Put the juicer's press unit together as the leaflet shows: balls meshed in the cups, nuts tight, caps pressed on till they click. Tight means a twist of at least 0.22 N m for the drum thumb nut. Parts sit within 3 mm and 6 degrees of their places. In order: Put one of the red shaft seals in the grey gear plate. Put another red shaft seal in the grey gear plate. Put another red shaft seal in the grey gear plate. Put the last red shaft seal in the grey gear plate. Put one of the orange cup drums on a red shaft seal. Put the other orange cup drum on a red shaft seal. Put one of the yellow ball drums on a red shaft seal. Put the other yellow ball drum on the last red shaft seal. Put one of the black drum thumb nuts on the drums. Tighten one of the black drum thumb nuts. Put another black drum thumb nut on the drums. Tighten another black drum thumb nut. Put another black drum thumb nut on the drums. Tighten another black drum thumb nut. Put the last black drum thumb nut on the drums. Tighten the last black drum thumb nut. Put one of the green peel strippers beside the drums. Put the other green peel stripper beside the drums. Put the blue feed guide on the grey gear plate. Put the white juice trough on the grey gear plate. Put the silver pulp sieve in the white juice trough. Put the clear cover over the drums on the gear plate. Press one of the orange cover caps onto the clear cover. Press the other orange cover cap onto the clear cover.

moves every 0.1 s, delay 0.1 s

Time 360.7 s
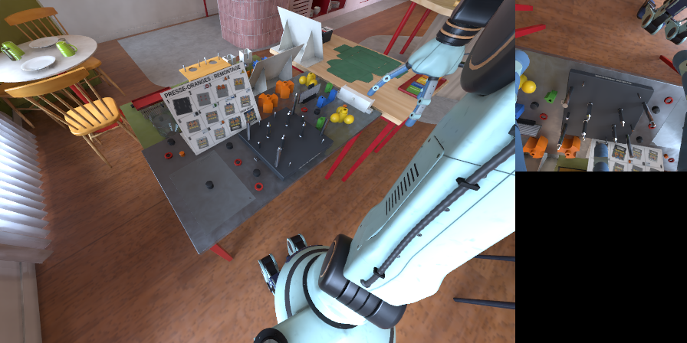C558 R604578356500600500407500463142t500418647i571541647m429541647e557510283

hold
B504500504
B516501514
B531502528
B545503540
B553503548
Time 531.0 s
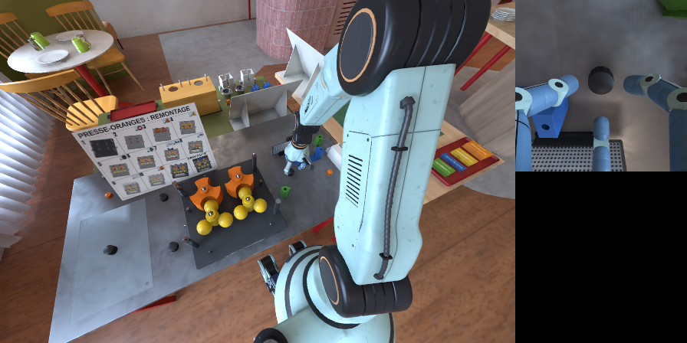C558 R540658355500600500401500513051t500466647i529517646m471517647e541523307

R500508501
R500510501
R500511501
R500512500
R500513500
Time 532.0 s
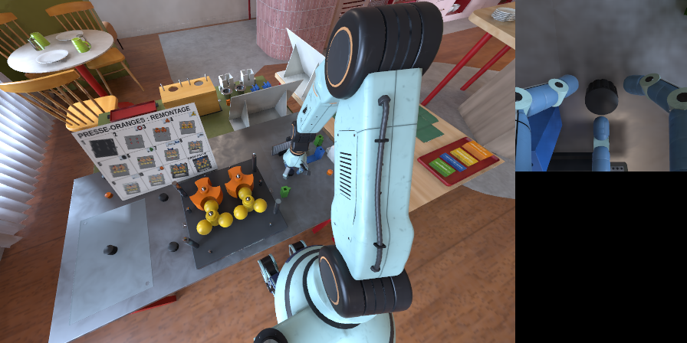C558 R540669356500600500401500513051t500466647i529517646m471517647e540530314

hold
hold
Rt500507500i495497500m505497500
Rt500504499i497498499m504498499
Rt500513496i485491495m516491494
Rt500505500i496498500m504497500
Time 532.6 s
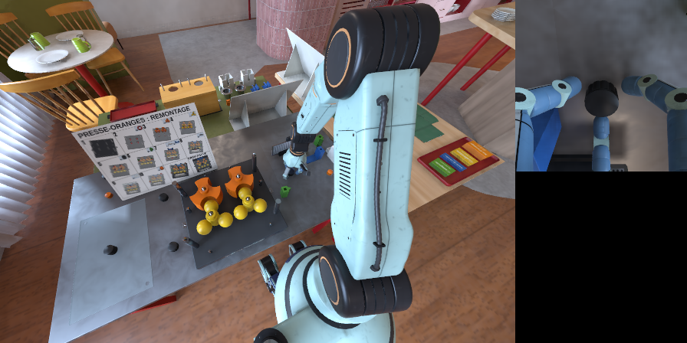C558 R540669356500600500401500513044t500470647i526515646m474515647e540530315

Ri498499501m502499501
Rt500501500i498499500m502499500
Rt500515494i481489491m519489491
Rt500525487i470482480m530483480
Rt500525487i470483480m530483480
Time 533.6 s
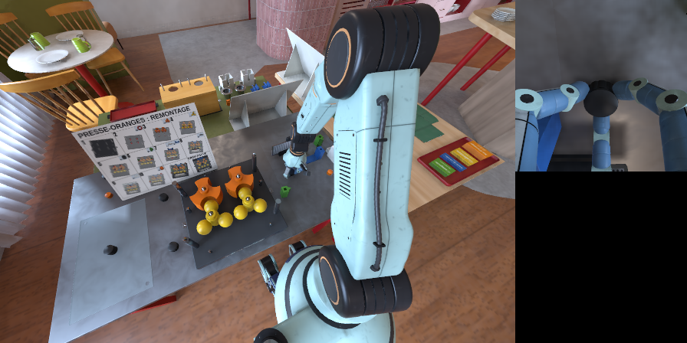C558 R540669356500600500401500513027t500478645i519510645m482510645e540530315

Ri478488488m520487488
R500499500t500516492
R500493500m520488489
R500485499t500516493i479489489
R500476499
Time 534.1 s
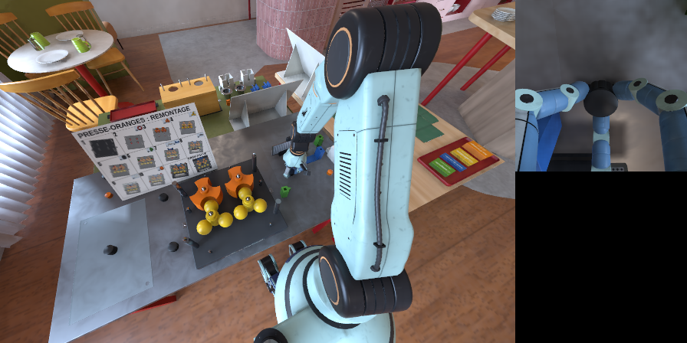C558 R540668356500600500401500513027t500478645i519511645m482510645e540529314

R500469500
R500462500500498500500
R499458500500494500500t500515493i480489489m519489489
R499463500500489500500i481490490m518489490
R498470500499484500500
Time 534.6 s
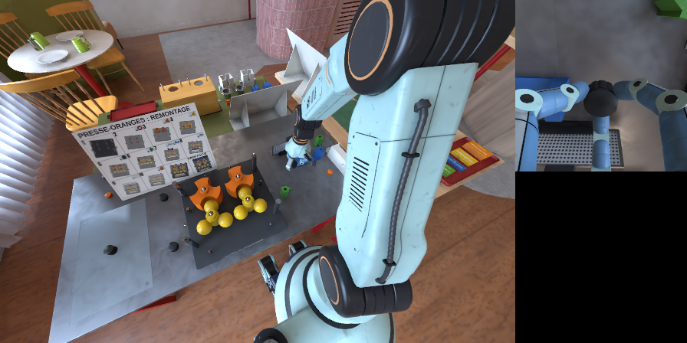C558 R540650355500600501400500509027t500478645i519511645m482510645e541519301

R498474499499483500500t500514494
R498475499500483500500
R498475499500482500500
R497477499499482500500
R495479498499482500500
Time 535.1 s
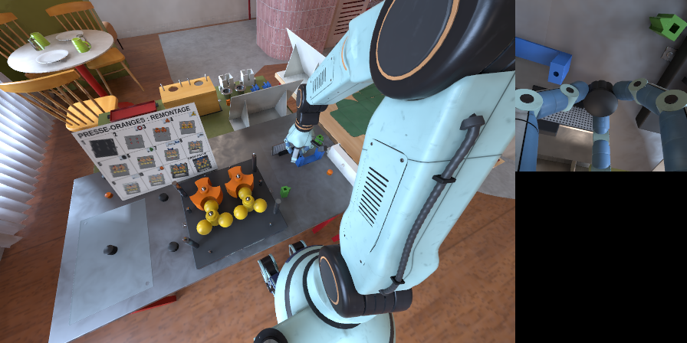C558 R539635355500600501403500478027t500478645i519511645m482510645e542514291

R493482497500483500500
R490484497500483500500i482490491m517490491
R487486495500482500500
R484489495500482500500
R482491494500482500500
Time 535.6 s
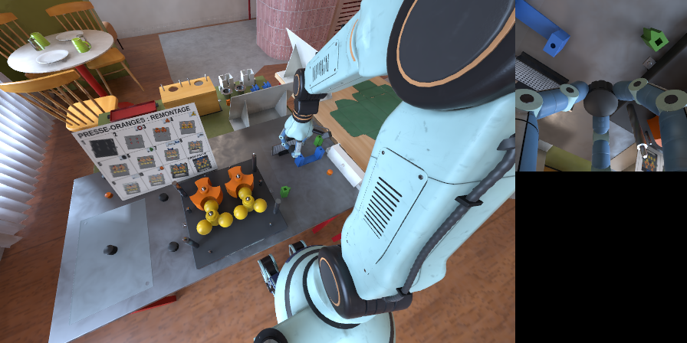C558 R534625353500600500416500446027t500478645i519511645m482510645e541511283

R480494493500483500500
R478497492500483500500
R477499491499483500500
R477499490499483501500
R475499490500482501500
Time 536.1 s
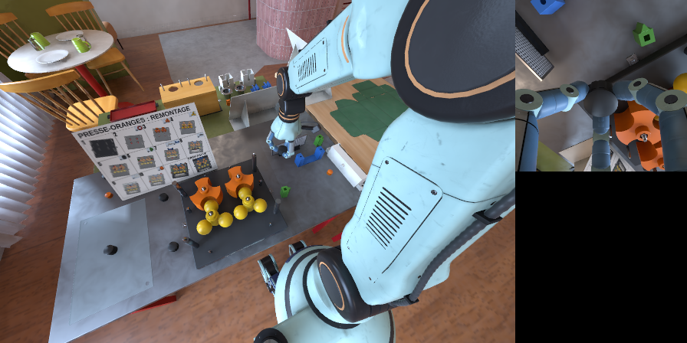C558 R523622349501600500438501422027t500478645i519511645m482510645e540510280

R475500491500482500500t500513494i483490491m516490491
R475500491500482500500
R475500491500483501500
R476500491500483501500m517490491
R477500490500482500500
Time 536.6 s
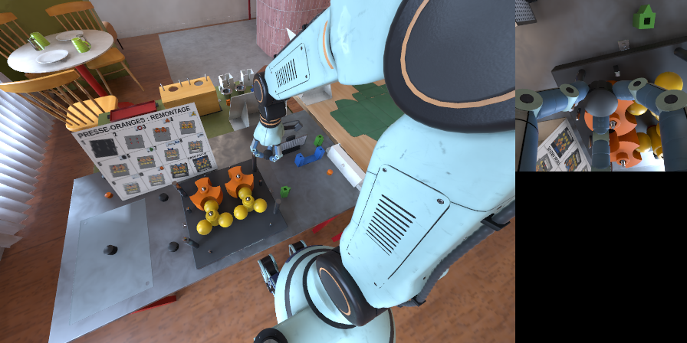C558 R509622344500600500468501405027t500478645i519510645m482510645e538509279

R477500490499483500500
R476500491499483501500
R475501491500483501500
R474501490500483500500
R474500491500482500500
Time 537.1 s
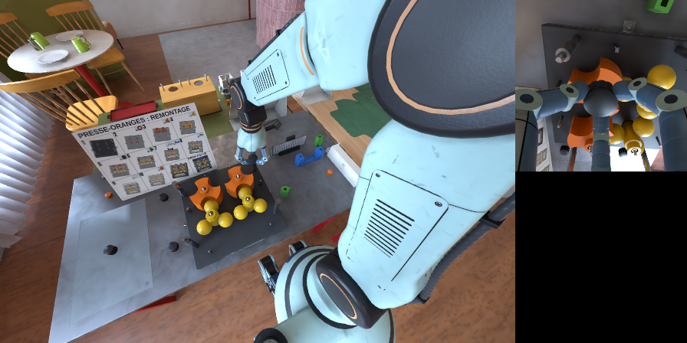C558 R496622339500600500501500400027t500478645i519510645m482510645e535510279

R476500492500483501500
R480506492500485501500
R484511493500487501500
R490515496500491500500
R497516499499496500500
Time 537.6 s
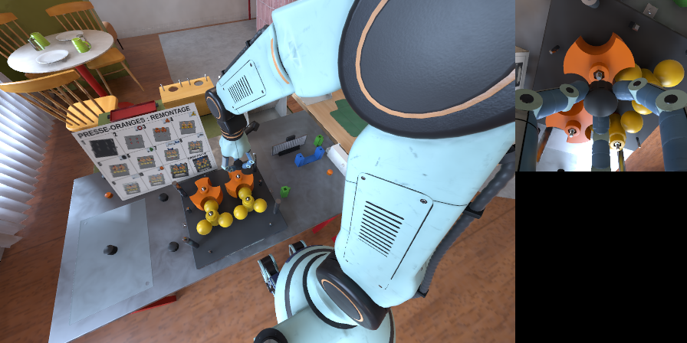C558 R484625335500600501531501405027t500478645i519510645m482510645e530511281

R500510500
R501503500500499501500
hold
hold
hold
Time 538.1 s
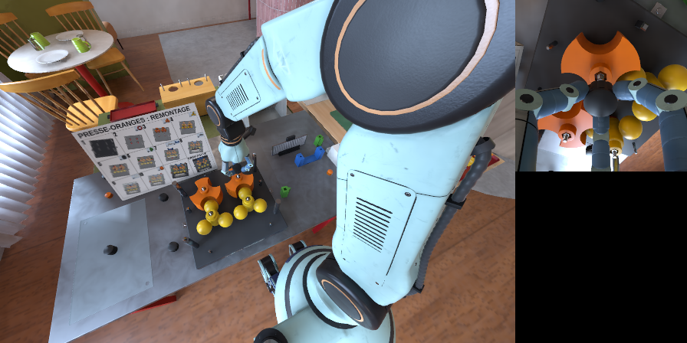C558 R483629335500600500535500406027t500478645i519510645m482510645e528513283

R499500500
R499502500
R500504500
R500505500
R500505499
R501505499
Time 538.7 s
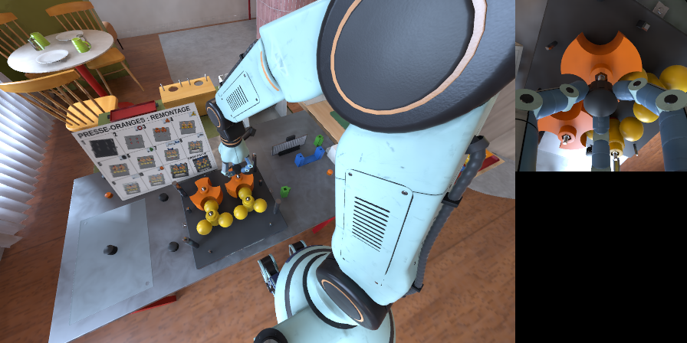C558 R483630335500600500535500406027t500478645i519510645m482510645e528513284

R501505500
R500506501
R500506500
R500506499
R500505499500500499500
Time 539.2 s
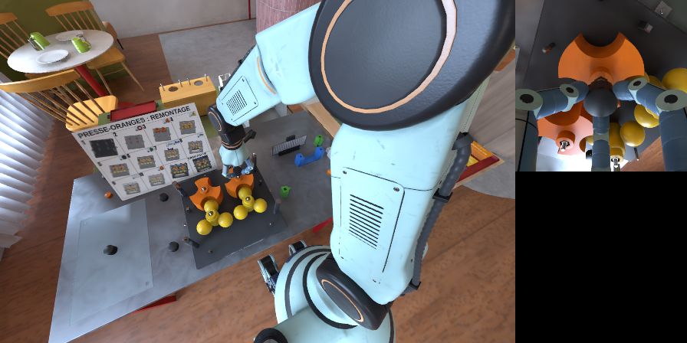C558 R483633334500600500535500406027t500478645i519510645m482510645e527514285

R500504500
hold
R500501500
R500501500
R500502501
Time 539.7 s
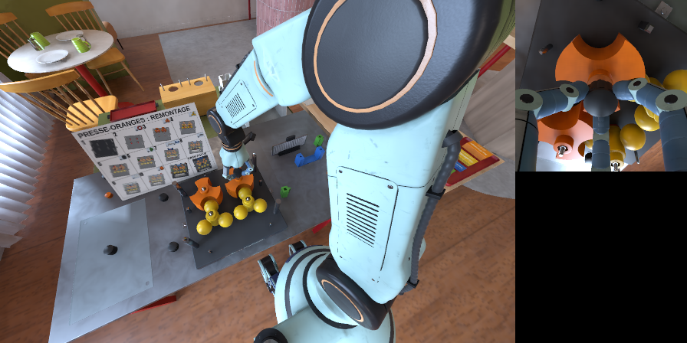C558 R483635334500600500535500406027t500478645i519510645m482510645e526514286

R500502501
R500502500
hold
R500502500
R500502500
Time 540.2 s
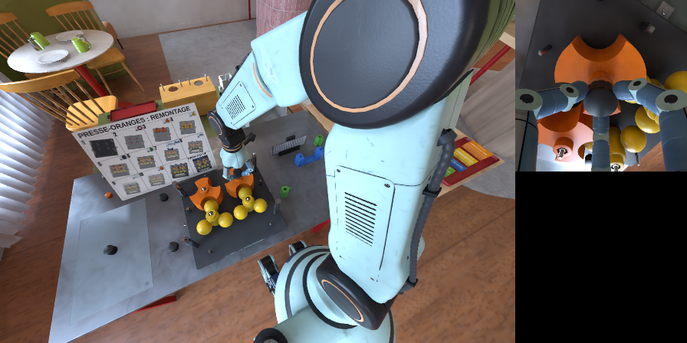C558 R483636334500600500535500406027t500478645i519510645m482510645e525515287

hold
R500501500
hold
R500501500
R500502500
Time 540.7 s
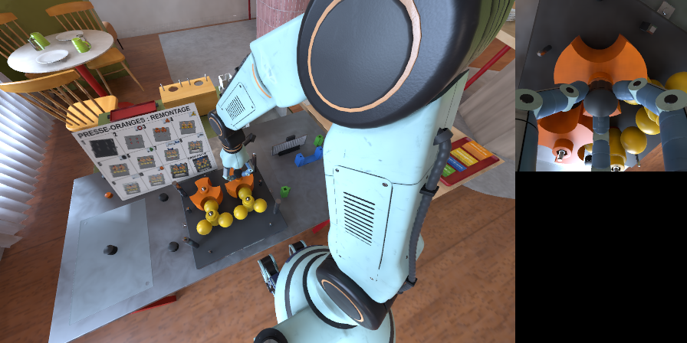C558 R483637335500600500535500406027t500478645i519510645m482510645e525515287

R500502499
R500502500
R500502500t500514494i482491491m516489491
R500502500
R500502500
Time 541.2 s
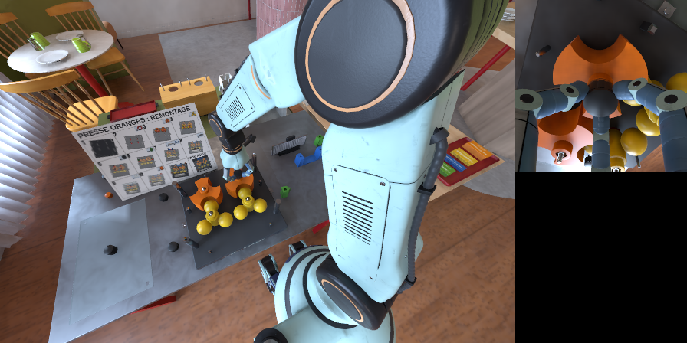C558 R483638334500600500535500406027t500478645i519510645m482510645e525515287

hold
R500502500
R500500500
R500499500
hold
hold
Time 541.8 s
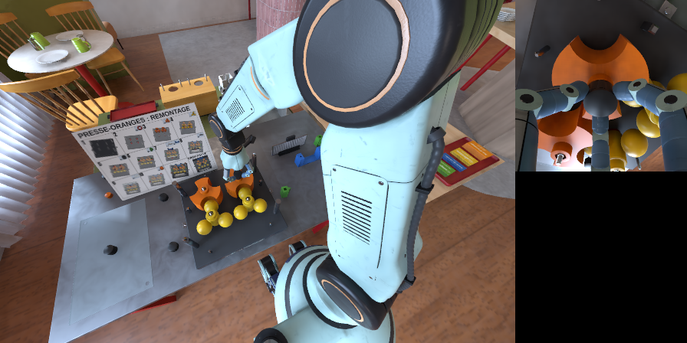C558 R483639334500600500535500406027t500478645i518511645m481510645e524516288

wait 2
R500500500500502500500t500513494i484490491m516491491
R500500500500507500500
R500501500500513500500
R500502500500518500500
R500502500500523500500
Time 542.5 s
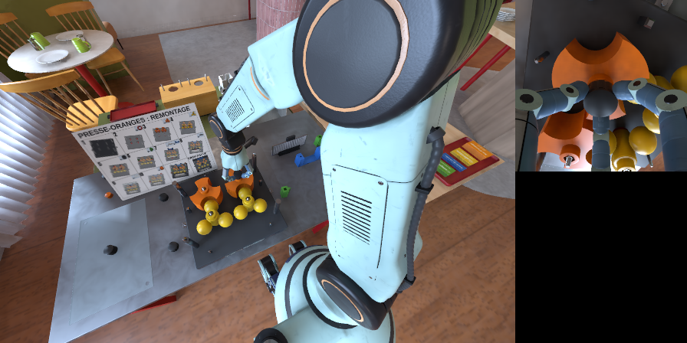C558 R483639334500600500522500402027t500478645i519510645m482510645e524516288

R500501500500528500500i482491491m516489491
R500501500500531500500
R500501500500532500500
R501501500500532500500
R501501500500532500500
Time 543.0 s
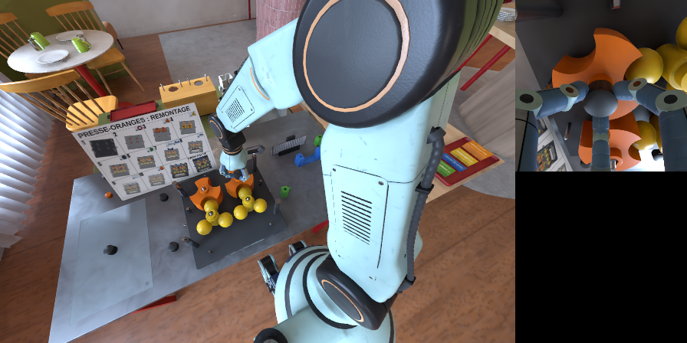C558 R483639334500600500468500405027t500477645i519510645m482510645e524516288

R500501500500532500500
R500501500500532500500
R501501500500532500500
R501501500500533500500
R501501500500532500500
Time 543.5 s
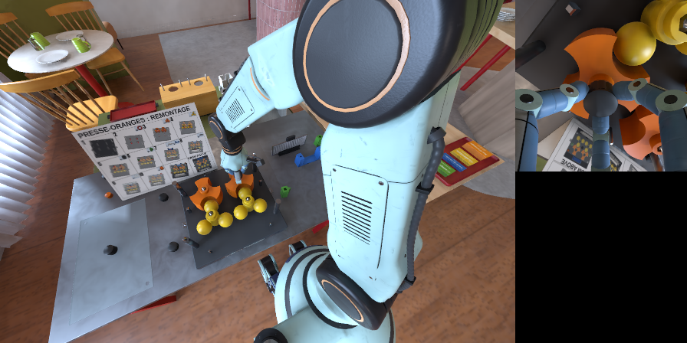C558 R483639334500600501419500441027t500478645i519511645m482510645e524516288

R501501500500531500500
R501501500500532500500
R501501500500532500500
R501501499500532500500t500514494i483489490m517489490
R501501499500531500500
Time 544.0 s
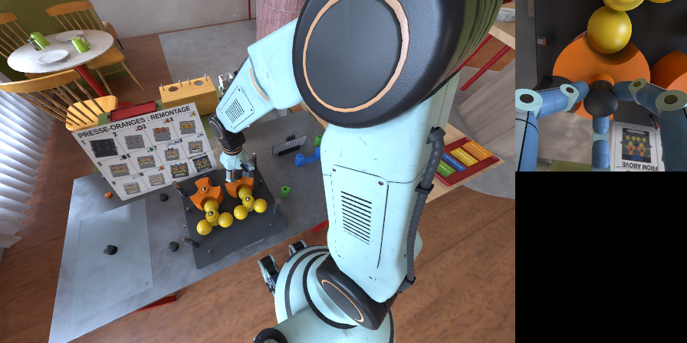C558 R483639334500600501400500498027t500478645i519511645m482510645e524516288

R501501499499530500500
R501501499499528500500
R501501499500524500500
R501501499500518500500
R501501499500512500500
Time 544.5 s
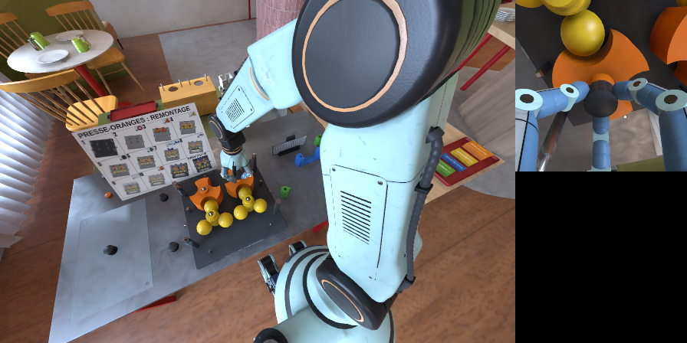C558 R483639334500600500412500547027t500478645i519510645m482510645e524516288

R500501499500507500500
hold
hold
R501501499500501500500i482489490m518489490
R501501499500505500500
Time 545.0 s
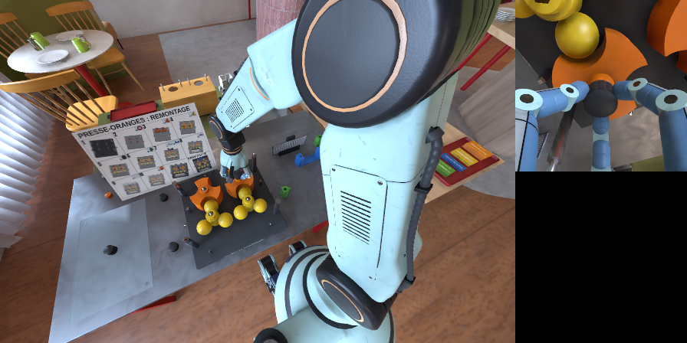C558 R482639334500600500417500555027t500478645i519510645m482510645e524516288

R500501499500509499500
R500501499500515499500
R500501499500520500500i482490490
R501501499500523501500
R501501499500526500500
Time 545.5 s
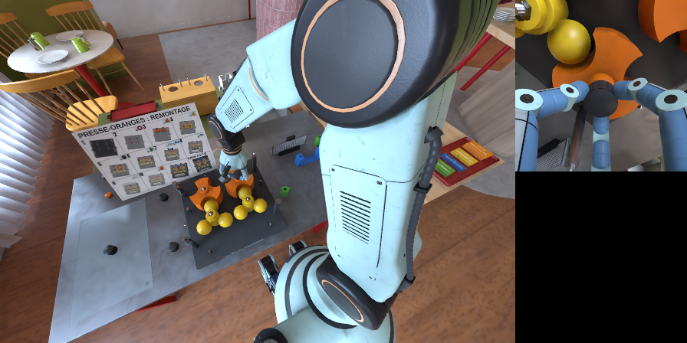C558 R482639334501600500434500575027t500478645i519510645m482510645e524516288

R500501499500527500500
R500501499500527500500
R500501499500527500500
R500501499500527500500
R500501499500527500500
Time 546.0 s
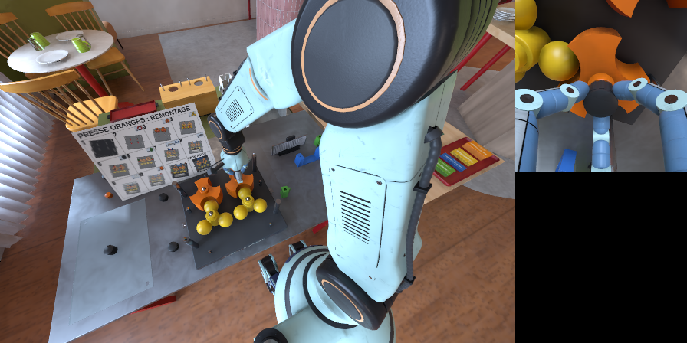C558 R483639335501600500480500598027t500478645i519511645m482511645e524516288

R500501499500527500500
R500501499500527500500
R500501499500527500500
R500501499500527500500
R500501499500527500500
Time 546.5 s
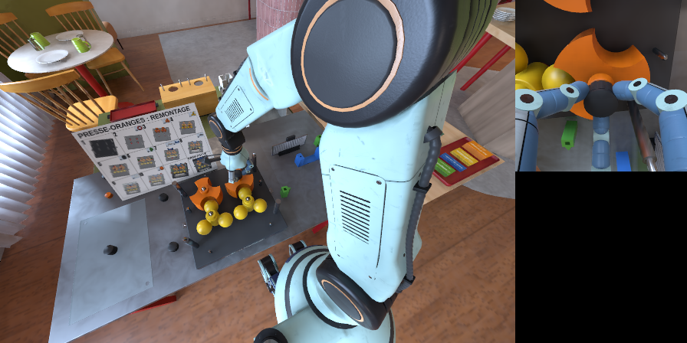C558 R483639334501600500531500595027t500478645i519511645m482511645e524516288

R500501499500527500500
R500501499500527500500
R500500499500527500500
R499501499500527500500
R499501499500527500500
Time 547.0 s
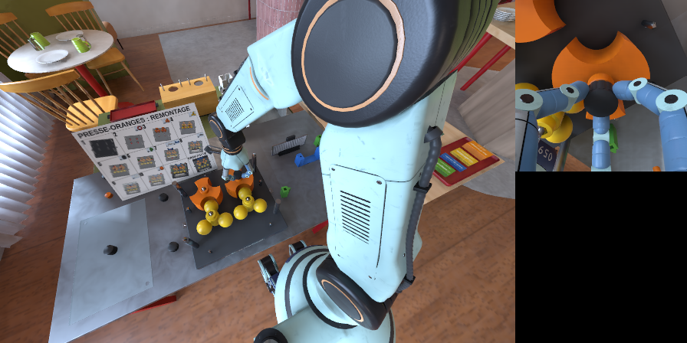C558 R483639334501600500574500568027t500478645i519511645m482511645e524516288

R500501500500527500500
R500501500501527500500
R499501500501527500500
R499501500500527500500
R500500500500526500500
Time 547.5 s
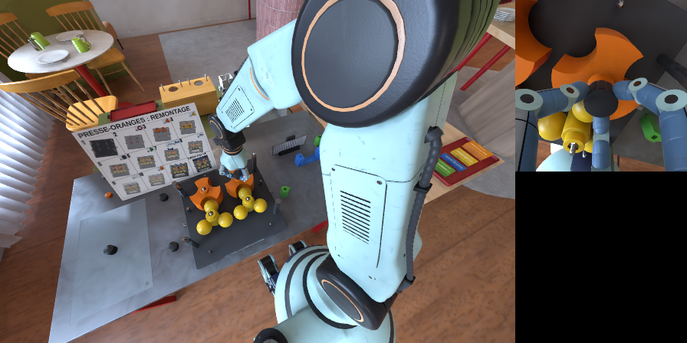C558 R483639335500600500597500523027t500478645i519511645m482511645e524516288

R500501500500527500500i481490490m517487490
R500501500500527500500
R500501500500524500500
R499501500500520500500
R499500500500515500500
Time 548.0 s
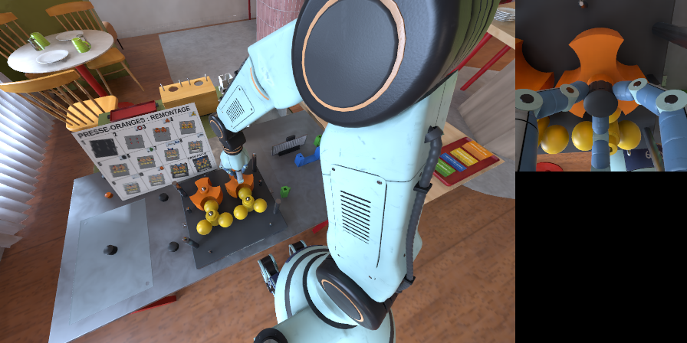C558 R483639334500600500597500475027t500478645i519511645m482510645e524516288

R500501500500511500500
hold
R500500500500501500500
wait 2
Rt500509496i488493494m512492494
Rt500502499i497498499m503498499
Rt500498500i501501500m499501500
R499501500t500497500i503502500m497502500
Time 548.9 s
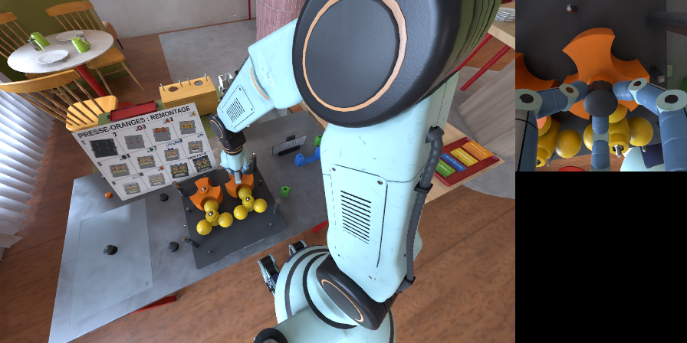C558 R483639334500600500593500463028t500477645i519511645m481510645e524516288

Rt500495500i504503500m495503500
Rt500494501i506503501m493504501
Ri505503501m495503501
hold
hold
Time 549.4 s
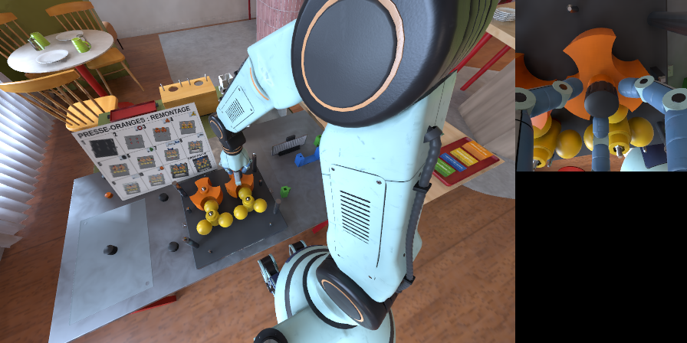C558 R483639334500600500593500463042t500470646i525514646m475514646e524516288

hold
R500500500500498500500
R501500500500490500500
R501500500500480500500
R500500500500471500500
R499500500500463500500
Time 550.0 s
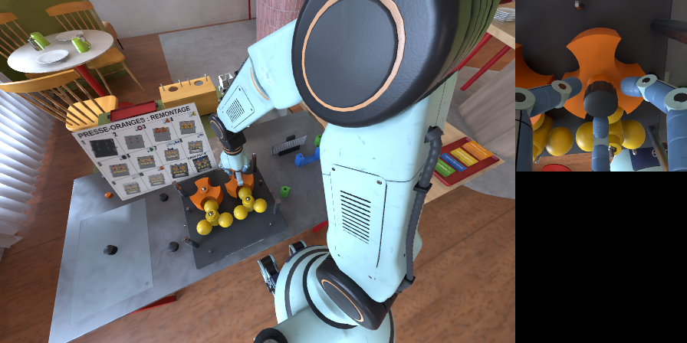C558 R483639334500600500597500478044t500470646i526515646m474515646e524516288

R500500500500457500500
R500500500500452500500
R500500500500449500500
R500500500500449500500
R500500500500449500500
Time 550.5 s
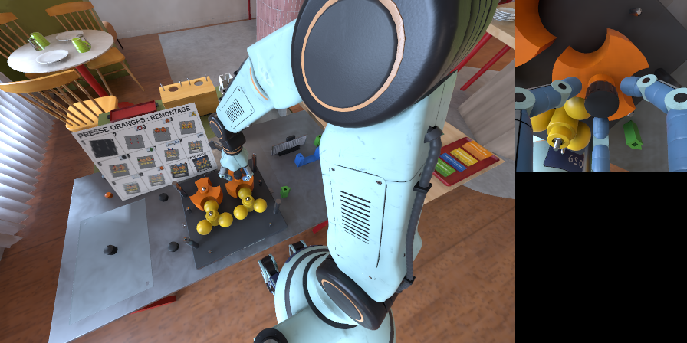C558 R483639334500600500582500557044t500470646i526515646m474515646e524516288

R500500500500449500500
R500501500500448500500
R500501500500448500500
R500500500499450499500
R500499500500449499500
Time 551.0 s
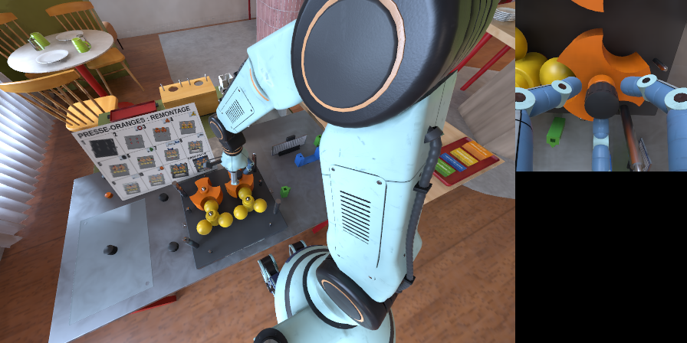C558 R483640334500600500499500600044t500470646i526515646m474515646e524516288

R500499500500449500500
R500500500499449500500
R500500500499449500500
R499500501500449500500
R500500500500449500500
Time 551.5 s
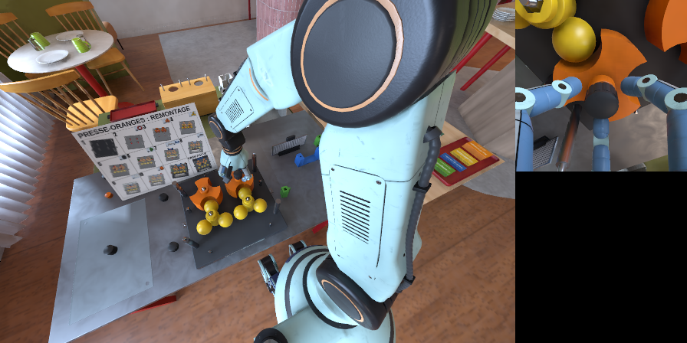C558 R483639334500600500417501556044t500470646i526515646m474515646e524516288

R500500500500450500500
R500500500500450500500
R500500500500449500500
R500500500500450500500
R500500500500449500500
